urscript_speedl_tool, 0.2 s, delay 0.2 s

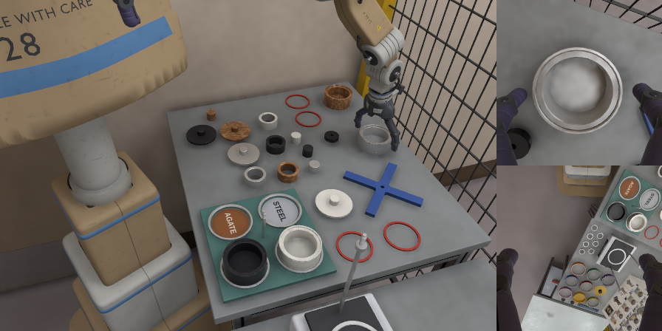R -179 154 342, 0 100 0, 78 0 63, 126, tips 0 -74 146, 0 74 147. L 361 700 862, 16 98 13, 60 0 -80, 114, tips 0 66 146, 0 -65 147. Base. Camera 740, -1 69 72, 100 1 0

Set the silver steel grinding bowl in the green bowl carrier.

speedl(in_tool([0.000, 0.000, 0.000, 0.00, 0.00, 0.00]), a=5) # right
rq_move(0) # right
set_thumb([0.000, 0.000, 0.000]) # right
set_index([0.000, 0.000, 0.000]) # right
speedl(in_tool([0.000, 0.000, 0.000, 0.00, 0.00, 0.00]), a=5) # left
rq_move(50) # left
set_thumb([0.000, 0.000, 0.000]) # left
set_index([0.000, 0.010, 0.000]) # left
set_base([0.000, 0.000, 0.00])
